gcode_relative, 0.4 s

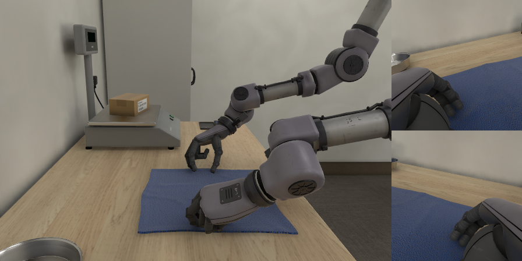R 562 -142 19, 6 48 -88, 99 5 10, 38, tips 15 20 124, 23 73 125, 5 73 125, -11 40 66, -27 38 60. L 546 133 19, 13 -47 -88, -99 -8 -11, 38, tips 15 -20 124, 23 -74 125, 5 -73 125, -11 -40 66, -27 -38 60. Base. Camera 574 704 367, 2 -96 -27, -100 -2 2

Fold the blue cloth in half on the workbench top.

T1 G91 G1 X0.5 Y1.4 Z-1.6 A0.0 B0.0 C0.0 S23.4
T1 M100 (thumb) -0.5 2.9 0.1
T1 M100 (index) -0.5 -4.9 0.0
T1 M100 (middle) 0.0 -4.5 0.0
T2 G91 G1 X0.4 Y-1.7 Z-1.9 A0.0 B0.0 C0.0 S24.6
T2 M100 (thumb) -0.5 -3.1 0.1
T2 M100 (index) -0.3 3.1 0.0
T2 M100 (middle) 0.0 3.4 0.1
